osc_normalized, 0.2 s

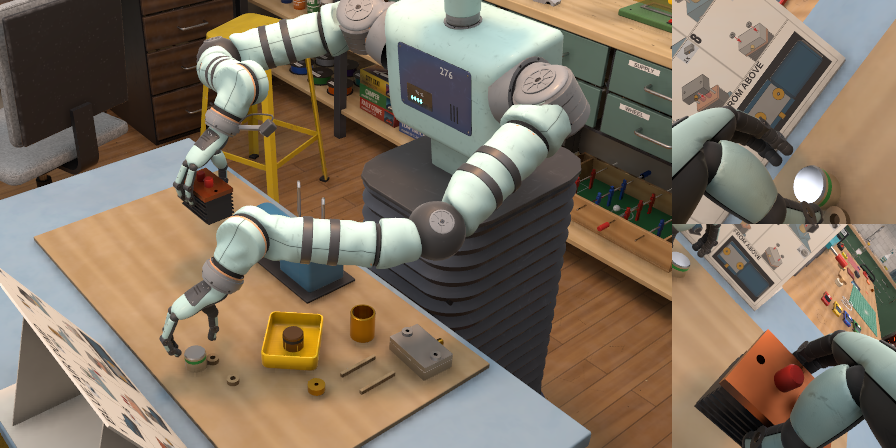R 521 -143 966, 0 0 -100, 100 -1 0, 52, tips 13 6 105, 19 70 105, 4 71 105. L 688 75 862, 0 0 -100, -98 18 0, 47, tips 13 -9 104, 18 -69 105, 3 -69 105. Base. Camera 1162 1010 1767, -53 -65 -55, -78 63 1

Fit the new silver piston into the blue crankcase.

[0.000, 0.000, 0.000, 0.000, 0.000, 0.000, 0.09, 0.000, 0.000, 0.000, 0.000, 0.000, 0.000, 0.000, 0.000, 0.000, 0.004, -0.001, -0.004, 0.000, 0.000, 0.000, -0.17, 0.000, 0.000, 0.000, 0.000, 0.000, 0.000, 0.000, 0.000, 0.000, 0.000, 0.000, 0.000]
